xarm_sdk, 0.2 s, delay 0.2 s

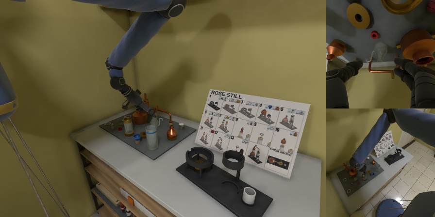R 747 -40 125, 58 -16 -80, 26 96 0, 83, tips 0 -59 177, 15 45 178, -15 48 178. Base. Camera 102 -747 535, 68 62 -38, 65 -75 -5
arm.set_servo_cartesian([746.5, -40.4, 124.5, 179.9, 37.2, 164.8])
arm.set_gripper_position(465)
arm.move_thumb(0.0, -59.2, 176.7)
arm.move_index(15.2, 45.1, 177.8)
arm.move_middle(-15.2, 48.0, 178.0)
base.move(0.0, 0.0, 0.0)

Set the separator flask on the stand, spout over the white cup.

arm.set_servo_cartesian([749.0, -40.9, 122.1, 179.8, 37.2, 164.8])
arm.set_gripper_position(285)
arm.move_thumb(0.0, -42.0, 176.7)
arm.move_index(15.2, 27.4, 177.9)
arm.move_middle(-15.2, 29.0, 178.0)
